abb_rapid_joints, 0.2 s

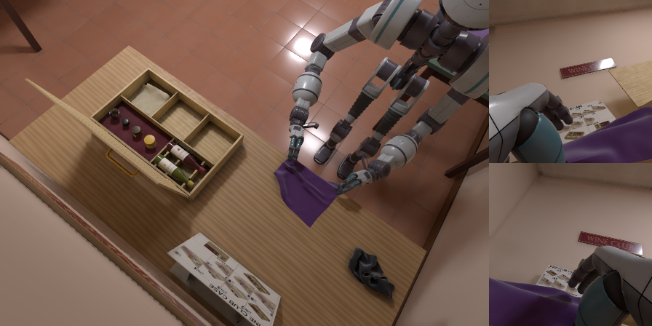R joints 5 30 -9 109 19 16 17, 615 -223 821, 81 40 -42, 47 -1 88, 77, tips 21 10 154, 30 108 155, 6 107 155. L joints 8 6 -13 109 -38 10 53, 622 27 820, 79 -44 -42, -46 1 -89, 78, tips 21 -9 153, 30 -108 155, 6 -108 154. Torso joints 480. Base. Camera 1336 -141 2197, -37 -17 -91, -58 81 8
T_ROB_R: MoveAbsJ [5.1,29.5,-8.9,109.4,18.9,15.8,17.3], vmax, fine, tool0;
T_ROB_R: g_MoveTo 77.2;
T_ROB_R: Set_thumb [21.3,9.6,153.8];
T_ROB_R: Set_index [29.6,107.6,154.9];
T_ROB_R: Set_middle [5.9,106.8,154.6];
T_ROB_L: MoveAbsJ [8.1,6.4,-13.3,109.4,-38.1,10.4,53.0], vmax, fine, tool0;
T_ROB_L: g_MoveTo 78.2;
T_ROB_L: Set_thumb [21.5,-9.2,152.9];
T_ROB_L: Set_index [29.7,-107.7,154.5];
T_ROB_L: Set_middle [6.2,-107.8,154.5];
Set_torso [480.4];
Set_base [0.0,0.0,0.0];

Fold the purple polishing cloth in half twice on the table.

T_ROB_R: MoveAbsJ [4.2,29.6,-8.5,110.2,18.9,15.8,17.2], vmax, fine, tool0;
T_ROB_R: g_MoveTo 73.0;
T_ROB_R: Set_thumb [21.3,9.6,152.8];
T_ROB_R: Set_index [29.6,106.6,154.9];
T_ROB_R: Set_middle [5.9,104.4,154.6];
T_ROB_L: MoveAbsJ [7.4,6.4,-13.3,110.0,-38.3,10.4,53.0], vmax, fine, tool0;
T_ROB_L: g_MoveTo 73.3;
T_ROB_L: Set_thumb [21.4,-12.2,152.9];
T_ROB_L: Set_index [29.7,-103.7,154.6];
T_ROB_L: Set_middle [6.3,-103.8,154.5];
Set_base [0.0,0.2,0.0];
